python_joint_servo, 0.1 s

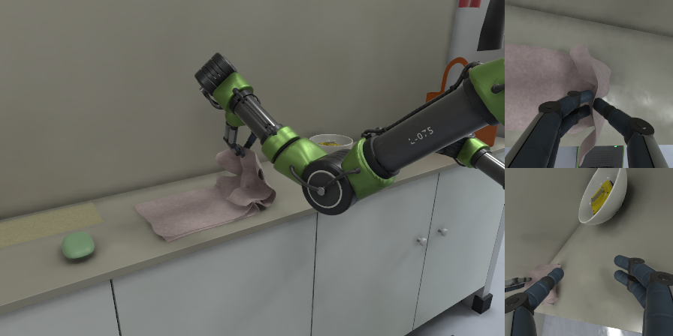R joints 8 3 106 92 -61 77, 637 -112 85, 74 52 -42, 0 -63 -78, 70, tips 0 -44 145, 12 43 147, -12 43 147. L joints 17 42 83 55 -111 94, 712 298 139, 33 -11 -94, 0 -99 12, 0, tips 0 13 145, 12 -3 147, -12 -2 146. Torso joints 530. Camera -109 766 436, 80 -49 -35, -53 -85 -1
right.servo_j([0.133, 0.047, 1.844, 1.597, -1.058, 1.342])
right.gripper.move(0.070)
right.move_thumb(0.000, -0.044, 0.145)
right.move_index(0.012, 0.043, 0.147)
right.move_middle(-0.012, 0.043, 0.147)
left.servo_j([0.301, 0.738, 1.449, 0.958, -1.929, 1.643])
left.gripper.move(0.000)
left.move_thumb(0.000, 0.013, 0.145)
left.move_index(0.012, -0.003, 0.147)
left.move_middle(-0.012, -0.002, 0.146)
torso.move(0.530)

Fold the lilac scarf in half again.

left.servo_j([0.394, 0.786, 1.343, 0.987, -1.958, 1.557])
left.move_thumb(0.000, 0.005, 0.142)
left.move_index(0.012, 0.005, 0.144)
left.move_middle(-0.012, 0.001, 0.144)
